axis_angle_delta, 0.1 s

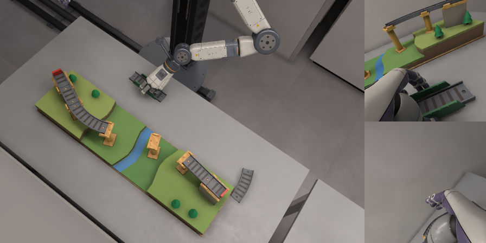R 483 -15 1172, 37 93 -4, 91 -37 -22, 96, tips 15 -12 123, 21 106 124, 4 106 125, -13 107 122, -28 104 102. L 405 236 786, 14 -31 -94, -99 -13 -10, 55, tips 15 -12 125, 24 -82 126, 6 -82 125, -10 -40 66, -21 -40 59. Base. Camera 889 782 2033, -34 -24 -91, -70 71 8

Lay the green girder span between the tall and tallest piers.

left position: 0.0 0.0 0.0; gripper: 3.4; thumb: 0.0 -0.6 0.0; index: 0.0 0.4 0.0; middle: 0.0 0.4 0.0; ring: 0.0 0.0 0.0; little: 0.0 0.0 0.0
base: 0.0 0.0 0.0
